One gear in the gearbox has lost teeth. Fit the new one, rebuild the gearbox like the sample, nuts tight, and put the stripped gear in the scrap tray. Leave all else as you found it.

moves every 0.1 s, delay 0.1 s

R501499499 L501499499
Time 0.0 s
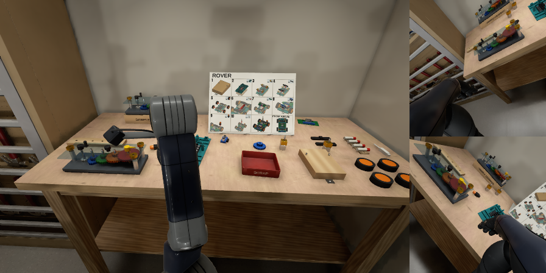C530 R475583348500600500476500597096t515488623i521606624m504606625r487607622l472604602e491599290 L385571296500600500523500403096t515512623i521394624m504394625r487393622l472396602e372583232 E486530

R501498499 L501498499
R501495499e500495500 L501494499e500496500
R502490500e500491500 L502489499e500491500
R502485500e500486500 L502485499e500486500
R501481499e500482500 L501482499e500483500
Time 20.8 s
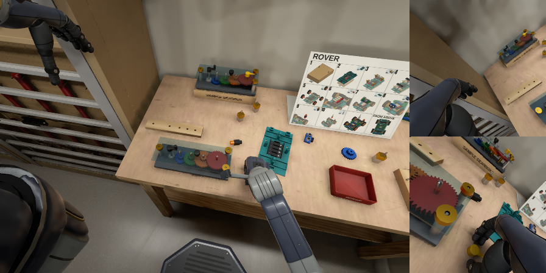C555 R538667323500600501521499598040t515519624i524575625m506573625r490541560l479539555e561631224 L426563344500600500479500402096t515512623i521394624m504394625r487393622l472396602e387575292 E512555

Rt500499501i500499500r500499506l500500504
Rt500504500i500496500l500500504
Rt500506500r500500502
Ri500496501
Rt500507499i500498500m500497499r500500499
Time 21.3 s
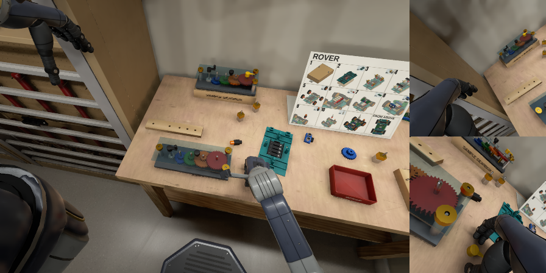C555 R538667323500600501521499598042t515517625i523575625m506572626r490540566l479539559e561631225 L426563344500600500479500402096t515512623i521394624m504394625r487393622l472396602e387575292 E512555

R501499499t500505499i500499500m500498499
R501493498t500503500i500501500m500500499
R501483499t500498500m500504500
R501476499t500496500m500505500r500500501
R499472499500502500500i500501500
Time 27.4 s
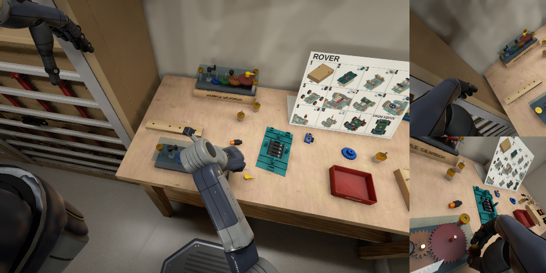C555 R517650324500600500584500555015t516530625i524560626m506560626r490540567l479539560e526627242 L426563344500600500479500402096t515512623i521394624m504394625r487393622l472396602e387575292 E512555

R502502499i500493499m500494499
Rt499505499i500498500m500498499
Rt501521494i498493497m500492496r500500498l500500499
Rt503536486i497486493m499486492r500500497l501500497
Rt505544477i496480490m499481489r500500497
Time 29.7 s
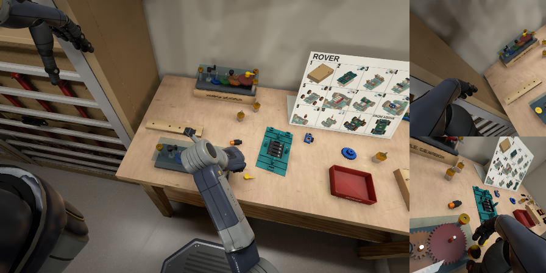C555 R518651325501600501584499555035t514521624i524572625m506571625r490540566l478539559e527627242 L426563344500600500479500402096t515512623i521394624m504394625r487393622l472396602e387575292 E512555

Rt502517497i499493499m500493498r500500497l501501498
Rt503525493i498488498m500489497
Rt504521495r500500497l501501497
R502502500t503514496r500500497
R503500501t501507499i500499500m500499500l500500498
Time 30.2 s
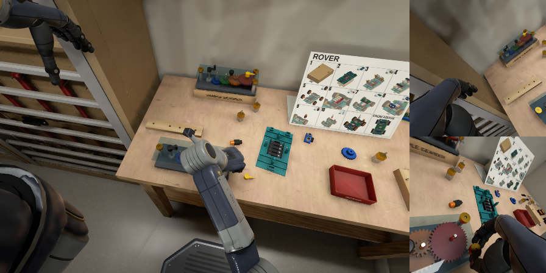C555 R517651324500600500584500555014t515533622i523563623m506562622r491540563l479540557e527627243 L427563344500600500479500402096t515512623i521394624m504394625r487393622l472396602e387575292 E512555

Rt501507499i500498501m500499501r499500497l500500498
Rt501508498i500498500l500500498
R502501500t502510497m500498500r500500497l500501498
Rt502512497i500496499m500497499r500501497l500501498
R502501500501499500500l500501498
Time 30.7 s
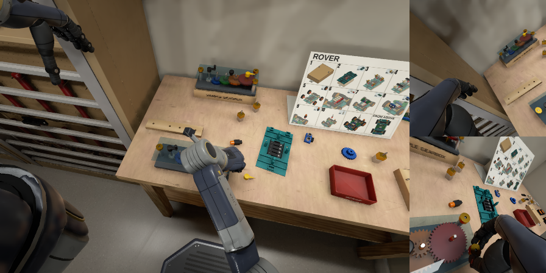C555 R517651324500600500584500555013t515532623i523561624m506560623r490540559l478541554e527627243 L427563344500600500479500402096t515512623i521394624m504394625r487393622l472396602e387575292 E512555

R503501500501492500500l500501498
R503501500500484500500t501511497m501498500r500501499
R503501500500474500500
R503501500500466500500i499498500m500498500r500502499
R503501500500463500500t500512497
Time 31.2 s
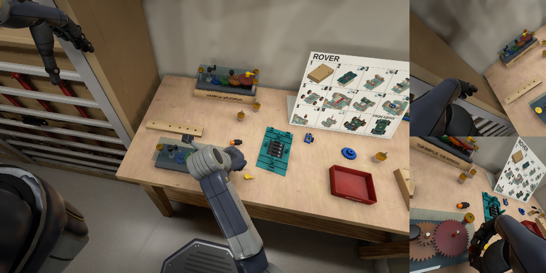C555 R517651324500600500563500578011t516533623i524560624m506559623r490542556l478542551e537630238 L427563344500600500479500402096t515512623i521394624m504394625r487393622l472396602e387575292 E512555

R503501500500462500500m500497500
R503501501501462500500i499496499m501497499
R502501501501462500500t500512496
R502501501500462500500t500513496m501497499
R502501501500462500500
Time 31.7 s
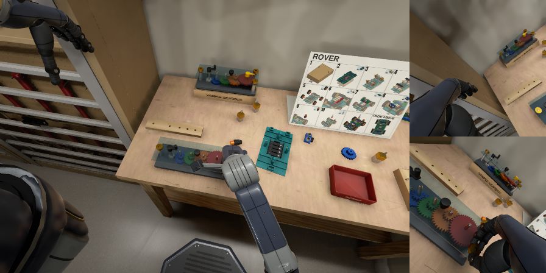C555 R517651324500600500495500600010t516534623i524560625m506558623r490543556l478542551e548632234 L426563344500600500479500402096t515512623i521394624m504394625r487393622l472396602e387575292 E512555

R502501501501462500500
R501501500501462500500m500497499e487499508
R501501500500462501500i499495498
R500501501500462501500
R501501501500462500500
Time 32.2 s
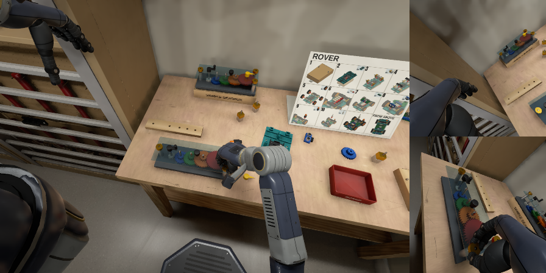C555 R517650324500600500430500572009t517535623i524561625m506558624r490543556l478542551e541631240 L426563344500600500479500402096t515512623i521394624m504394625r487393622l472396602e387575292 E512555

R501501500500462500500
R500501500500462500500
R500501500500463500500
R500501499500470500500
R500501499500479500500
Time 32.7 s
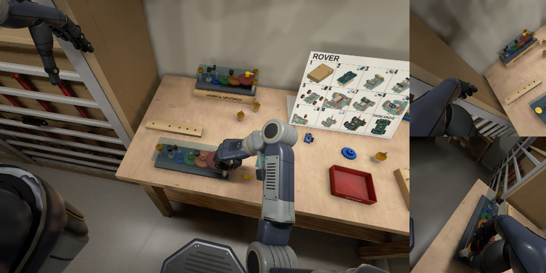C555 R517650324500600500400500510009t517536623i525561625m506558624r490543556l478542551e535626257 L426563344500600500479500402096t515512623i521394624m504394625r487393622l472396602e387575292 E512555

R500501499500488500500
hold
hold
Rt500506498i498496499m500498499
Rt500505499i499497500m500500499r500500501
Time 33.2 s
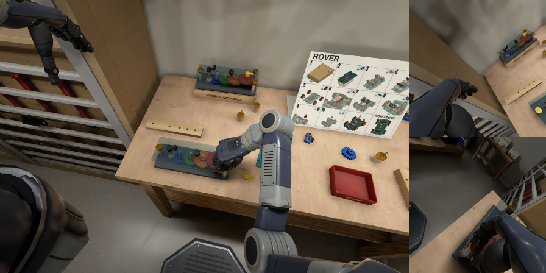C555 R517651324500600500400500495009t516536623i524561625m506559624r490543556l478542551e535625259 L426563344500600500479500402096t515512623i521394624m504394625r487393622l472396602e387575292 E512555

Rt500501500i500499500m500501500r500499501l500499501
R501501499t500498500i500502500m500503500r500499502l500499502
Rt499495500i500505500m500505501r500499502
Rt499489500i499511500m501511501r500499504l501499503
Rt499489501m501511501r500499505l501499504
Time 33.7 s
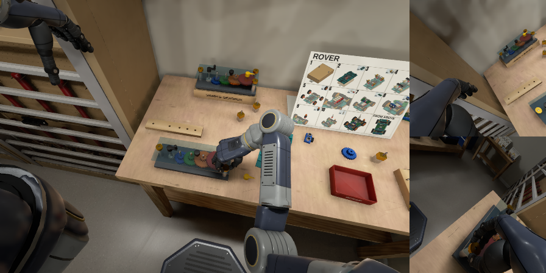C555 R517650324500600500400500495019t516530624i525565625m505563624r490542558l477541553e535625259 L426563344500600499479500402096t515512623i521394624m504394625r487393622l472396602e387575291 E512555

Rr500499505l501499504
Rr500499504l501499504
Rt500498500r500500503
hold
R501501499500502500500
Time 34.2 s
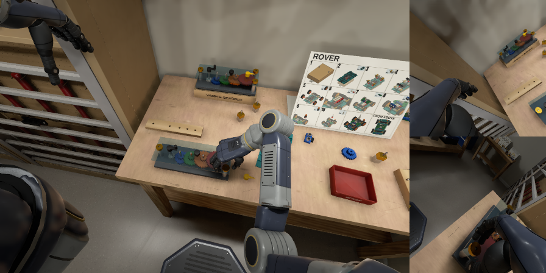C555 R517651324500600500400500495037t515521624i524573625m506573625r491540565l479539559e535625259 L426563344500600500479500402096t515512623i521394624m504394625r487393622l472396602e387574292 E512555

R501501499500510500500
R501501499500520500500
R501501499500532499500e502509472
R501501499500541499500
R502501499500545500500
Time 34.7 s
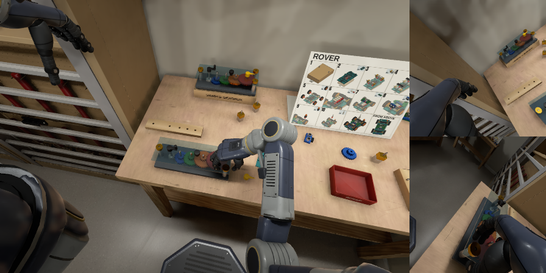C555 R517650324500600500405500532038t515520624i524573625m506573625r491541566l479539559e537629248 L426563344500600500479500402096t515512623i521394624m504394625r487393622l472396602e387575292 E512555

R503501499501546500500
R502501499501546500500
R501501500500546500500
R501501500500546500500
R501501499500546500500
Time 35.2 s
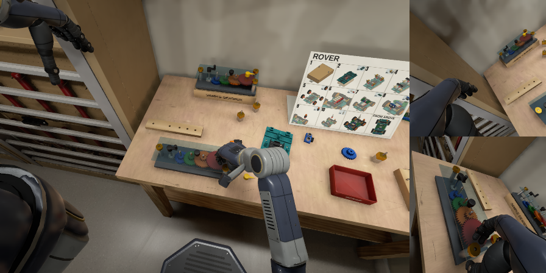C555 R517650325500600500463500593038t515520624i524573625m506573625r491541566l479539559e547632233 L426563344500600500479500402096t515512623i521394624m504394625r487393622l472396602e387574292 E512555

R501501499500546500500
R501501499500546499500
R501501499500546499500e469495510
R501501498500546500500
R501501497500546500500
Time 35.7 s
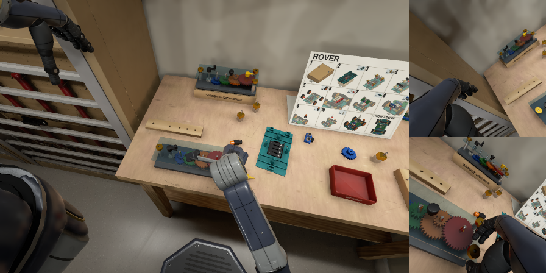C555 R517651325500600501548500588038t515520624i524573625m506573625r491541566l479539559e536630237 L426563344500600500479500402096t515512623i521394624m504394625r487393622l472396602e387575292 E512555

R501500498499544500500
R501500499499536500500
R501500499500525500500
R501500498500513500500
hold
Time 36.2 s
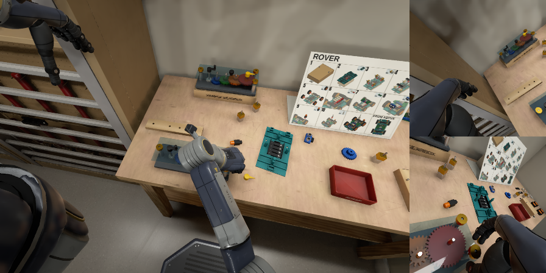C555 R518651324500600501591499541040t513519624i524573625m506573625r491541566l479539559e522625244 L427563344500600500479500402096t515512623i521394624m504394625r487393622l472396602e387575292 E512555

hold
R501500500500500500500
Ri500497500m500496500
Ri500496500m500495500
Rm500495500
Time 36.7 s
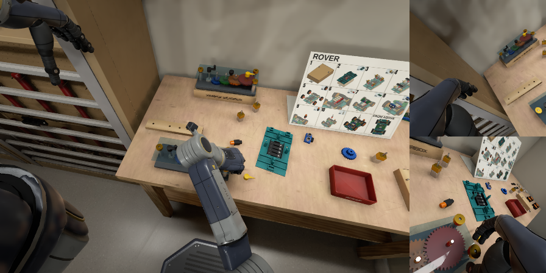C555 R518651324500600500592500539038t513518624i524572625m506571625r491541566l479539559e522625244 L426563344500600500479500402096t515512623i521394624m504394625r487393622l472396602e387575292 E512555

Ri500501500m500495500
R500500499500499500500m500495500
R500500499500491500500m500495500
R501500499500482500500m500495500
R501500499500471500500t501501500m500495500e523511485
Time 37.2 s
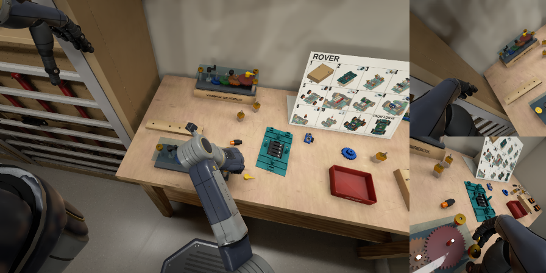C555 R518651324500600500588500548034t515519624i524574625m506563625r491541566l479539559e526627242 L426563344500600499479500402096t515512623i521394624m504394625r487393622l472396602e387575292 E512555

R500500499500462500500i501500500m500495500
R498500499500458501500i501500500m500495500
R499501499500458501500i500501500m500495500
R499501499500458501500m500495500
R499501499500458500500m500495500
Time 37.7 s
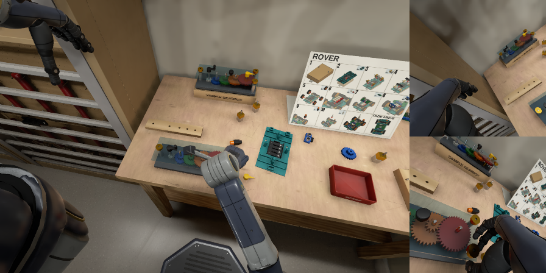C555 R518651324501600500534500594031t515520624i524575625m506556625r491541566l479539559e543632235 L426563344500600500479500402096t515512623i521394624m504394625r487393622l472396602e387575292 E512555

R499501499500459500500t500502500m500497500
R498501498500459501500t500506499i500498500m500499499
R498500498499458501500t500511499i500495500m500498498r499500497l500501498
R498500498499458501500t501513498i500493500m500496498l501500497
R497500498500458501500i500494499m500495498r500500497l501501497
